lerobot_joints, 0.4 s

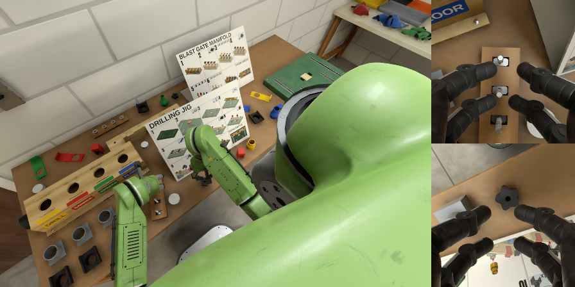R joints -4 -49 62 93 130 134 67, 330 -180 105, 0 0 -100, 39 92 0, 21, tips 19 -18 146, 18 19 147, -18 18 147, -18 -18 146. L joints -31 -37 52 88 148 93 -109, 426 10 96, 41 -16 -90, -37 -93 0, 18, tips 18 20 146, 18 -14 145, -18 -14 145, -18 14 145. Torso joints 846. Base. Camera 84 -42 816, 40 -31 -86, -61 -79 0
{"right_j1.pos": -3.9, "right_j2.pos": -49.2, "right_j3.pos": 62.2, "right_j4.pos": 93.0, "right_j5.pos": 130.2, "right_j6.pos": 134.5, "right_j7.pos": 66.6, "right_grip.pos": 17, "right_thumb_x.pos": 18.6, "right_thumb_y.pos": -18.4, "right_thumb_z.pos": 146.3, "right_index_x.pos": 18.4, "right_index_y.pos": 18.6, "right_index_z.pos": 146.8, "right_middle_x.pos": -18.4, "right_middle_y.pos": 18.5, "right_middle_z.pos": 146.7, "right_ring_x.pos": -18.4, "right_ring_y.pos": -18.2, "right_ring_z.pos": 146.4, "left_j1.pos": -31.0, "left_j2.pos": -37.0, "left_j3.pos": 52.3, "left_j4.pos": 88.3, "left_j5.pos": 148.0, "left_j6.pos": 93.2, "left_j7.pos": -108.7, "left_grip.pos": 14, "left_thumb_x.pos": 18.4, "left_thumb_y.pos": 20.1, "left_thumb_z.pos": 146.1, "left_index_x.pos": 18.4, "left_index_y.pos": -13.6, "left_index_z.pos": 145.3, "left_middle_x.pos": -18.4, "left_middle_y.pos": -13.6, "left_middle_z.pos": 145.3, "left_ring_x.pos": -18.4, "left_ring_y.pos": 13.7, "left_ring_z.pos": 145.3, "t1.pos": 845.8, "forward.pos": 0.0, "left.pos": 0.0, "turn_left.pos": 0.0}

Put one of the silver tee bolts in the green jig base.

{"right_j1.pos": -3.9, "right_j2.pos": -49.1, "right_j3.pos": 62.2, "right_j4.pos": 93.0, "right_j5.pos": 130.3, "right_j6.pos": 134.4, "right_j7.pos": 66.6, "right_grip.pos": 17, "right_thumb_x.pos": 18.6, "right_thumb_y.pos": -19.2, "right_thumb_z.pos": 146.3, "right_index_x.pos": 18.4, "right_index_y.pos": 18.3, "right_index_z.pos": 146.5, "right_middle_x.pos": -18.4, "right_middle_y.pos": 18.2, "right_middle_z.pos": 146.1, "right_ring_x.pos": -18.4, "right_ring_y.pos": -18.5, "right_ring_z.pos": 146.5, "left_j1.pos": -30.8, "left_j2.pos": -36.6, "left_j3.pos": 52.0, "left_j4.pos": 87.9, "left_j5.pos": 148.4, "left_j6.pos": 92.7, "left_j7.pos": -109.0, "left_grip.pos": 16, "left_thumb_x.pos": 18.4, "left_thumb_y.pos": 18.1, "left_thumb_z.pos": 146.6, "left_index_x.pos": 18.4, "left_index_y.pos": -18.3, "left_index_z.pos": 147.0, "left_middle_x.pos": -18.4, "left_middle_y.pos": -18.3, "left_middle_z.pos": 147.0, "left_ring_x.pos": -18.4, "left_ring_y.pos": 18.3, "left_ring_z.pos": 147.0, "t1.pos": 845.8, "forward.pos": 0.0, "left.pos": 0.0, "turn_left.pos": 0.0}
